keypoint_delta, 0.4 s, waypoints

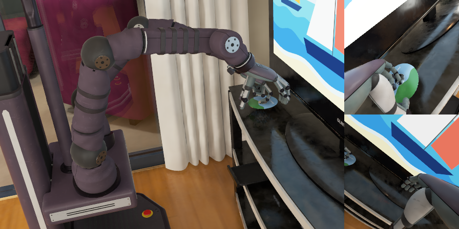R 208 673 1273, 0 100 0, 98 0 19, 114, tips 15 -24 137, 21 109 141, 4 109 141, -13 110 136, -28 111 118. L 242 875 1652, -4 100 -8, -98 -2 21, 29, tips 15 -10 124, 15 -71 123, 7 -36 71, -9 -34 63, -23 -33 56. Camera 1534, -6 47 88, 99 12 0

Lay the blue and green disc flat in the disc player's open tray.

R499500500501500500501499500 L333502453520501499492500511t500497500i500503499m500500500r500501501l500500500
